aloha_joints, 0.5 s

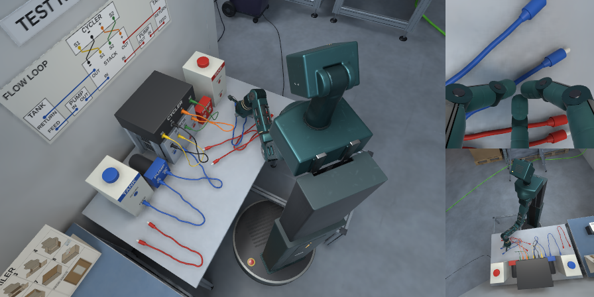R joints 9 19 97 30 -98 83, 562 -43 866, 38 -22 -90, -5 -97 22, 6, tips 0 -14 150, 9 5 149, -8 5 148. Torso joints 685. Base. Camera -275 332 2055, 49 -13 -86, -36 -93 -6
[0.154, 0.331, 1.685, 0.531, -1.704, 1.444, 0.04, 0.000, -0.014, 0.150, 0.009, 0.005, 0.149, -0.008, 0.005, 0.148, 0.685, 0.000, 0.000, 0.000]

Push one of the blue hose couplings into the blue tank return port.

[0.154, 0.345, 1.715, 0.534, -1.741, 1.467, 0.15, 0.000, -0.020, 0.152, 0.017, 0.010, 0.153, -0.017, 0.010, 0.153, 0.685, 0.000, 0.000, 0.000]
